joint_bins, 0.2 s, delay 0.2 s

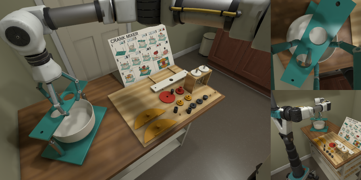R joints 87 22 -89 63 -93 88 27, 638 -58 196, 0 0 -100, -97 -25 0, 82, tips 0 -56 199, 37 23 199, -37 23 199. Torso joints 492. Base. Camera 216 132 616, 35 -62 -70, -89 -45 -5

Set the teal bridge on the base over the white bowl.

122 127 126 125 125 121 126 96 128 128 128 128 128 128 128 128 128 128 128 128 128
